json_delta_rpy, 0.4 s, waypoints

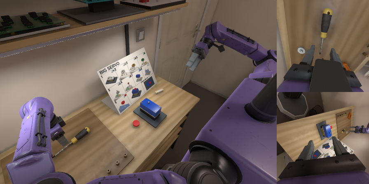R 370 -238 1147, 0 65 -76, 0 76 65, 62. L 558 458 959, 0 -1 -100, -99 -10 0, 53. Base. Camera 108 388 1523, 54 -49 -68, -67 -75 1

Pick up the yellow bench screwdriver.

{"right": {"position": {"x": -0.1, "y": -0.2, "z": 0.0}}, "left": {"position": {"x": 6.8, "y": -32.7, "z": -29.2}, "rotation": {"roll": 0.0, "pitch": 0.0, "yaw": 0.5}}}
